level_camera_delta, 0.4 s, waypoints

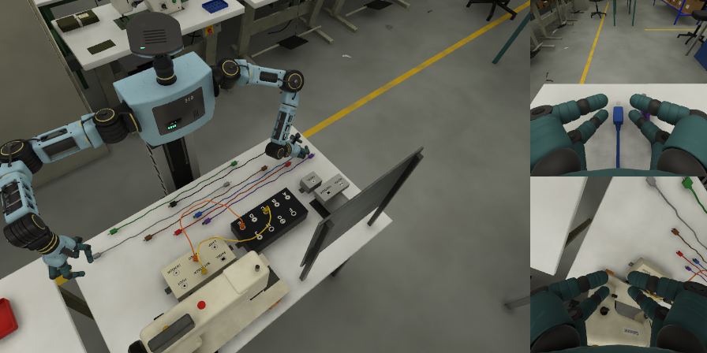R -501 1009 332, 25 97 -8, 30 0 95, 20, tips 19 -19 109, 19 18 108, -19 21 131, -19 -21 131. L 261 1262 1026, 69 50 53, 61 1 -79, 23, tips 19 20 109, 19 -20 109, -19 -23 131, -19 22 131. Base. Camera 1306, 5 83 56, 100 -6 0

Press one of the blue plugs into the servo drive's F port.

R500500500500500500501t500500500i500500501m500500500r500500500 L500510500500500500501t500500500i500500500m500500500r500500500 B500500500
